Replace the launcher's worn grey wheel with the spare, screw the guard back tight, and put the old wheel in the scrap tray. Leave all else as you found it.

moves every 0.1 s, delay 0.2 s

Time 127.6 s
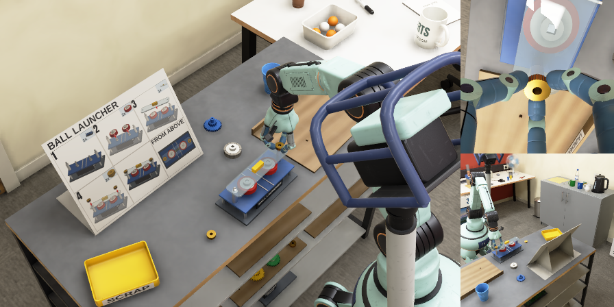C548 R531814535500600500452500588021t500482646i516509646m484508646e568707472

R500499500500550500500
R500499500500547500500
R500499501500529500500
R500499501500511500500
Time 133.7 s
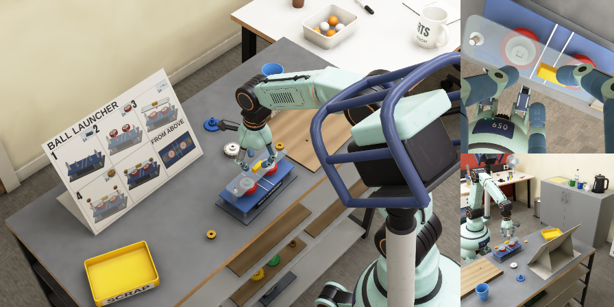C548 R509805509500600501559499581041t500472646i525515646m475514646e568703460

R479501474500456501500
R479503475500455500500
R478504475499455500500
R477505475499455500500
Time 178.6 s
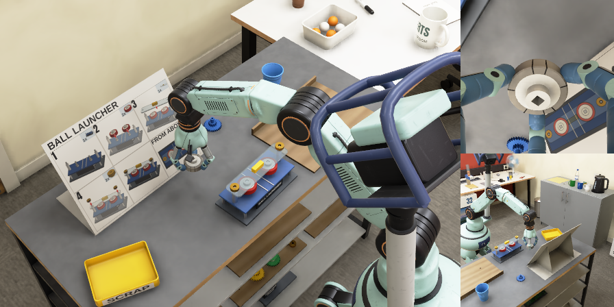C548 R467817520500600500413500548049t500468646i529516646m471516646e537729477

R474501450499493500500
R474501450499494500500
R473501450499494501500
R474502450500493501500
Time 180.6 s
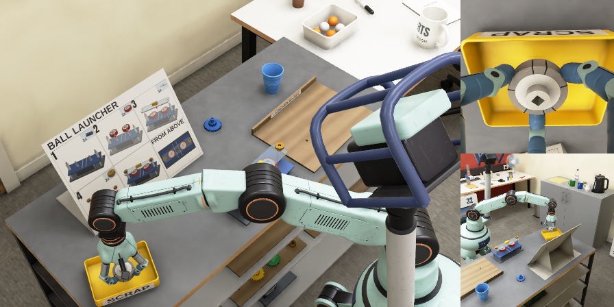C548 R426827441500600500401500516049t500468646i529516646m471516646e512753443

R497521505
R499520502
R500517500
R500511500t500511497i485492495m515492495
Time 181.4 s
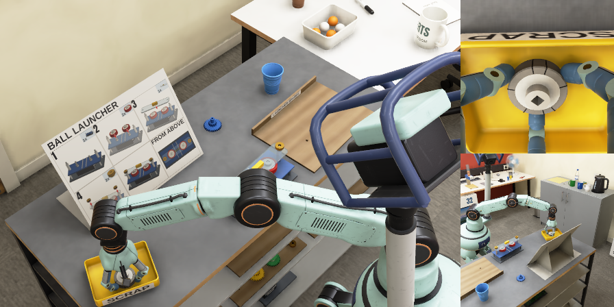C548 R425838443500600500401500516051t500467646i529517646m470516646e510758444

Rt500493500i505503500m495503500
Rt500495500
Rm498502500
R500494500
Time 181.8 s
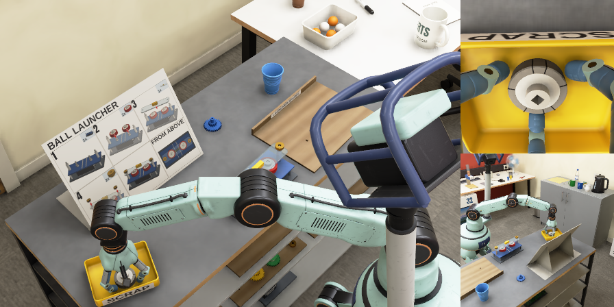C548 R425838443500600500401500516062t500461646i534519646m466519646e510758444

R500484500
R500473500t500498500i502501500m498501500
R501463500
R505459500
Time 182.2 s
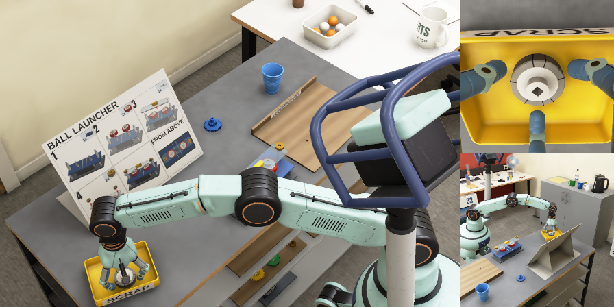C548 R425834443500600500401500516065t500459646i535520646m465520646e511757444

R511457500
R518464500
R525474499
R527485499
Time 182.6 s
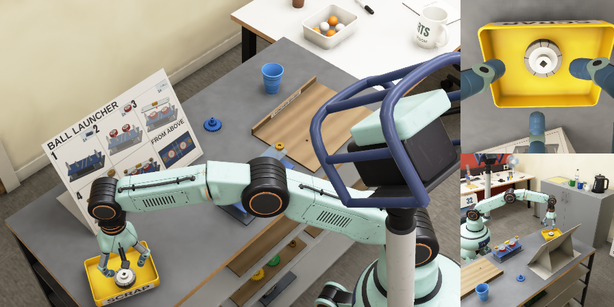C548 R429816443499600500401499516069t500458646i537521646m463521646e514749444

R525493499
R517498500
R508500500
hold
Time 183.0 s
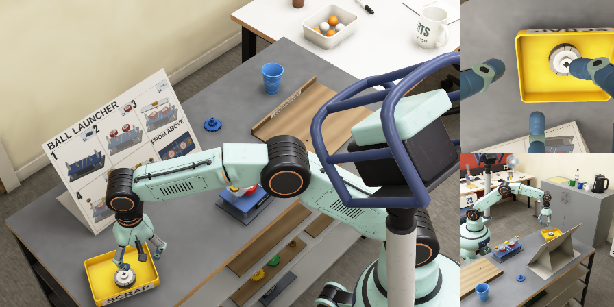C548 R439811443499600500401499516069t500458646i537521646m463521646e524733445

hold
hold
hold
hold
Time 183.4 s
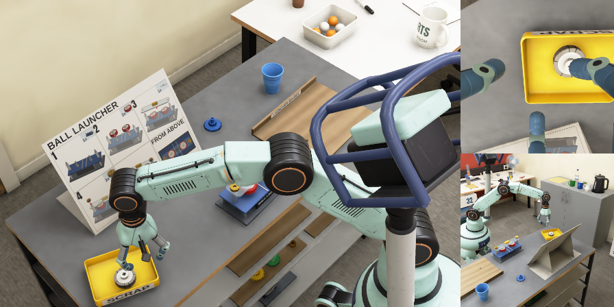C548 R440811443500600500401500516069t500458646i537521646m463521646e525731445

hold
hold
hold
hold
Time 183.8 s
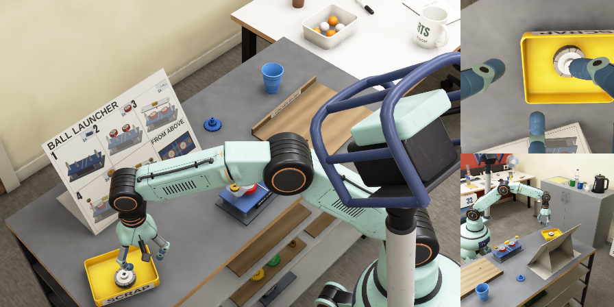C548 R440811443500600500401500516069t500458646i537521646m463521646e525731445

done
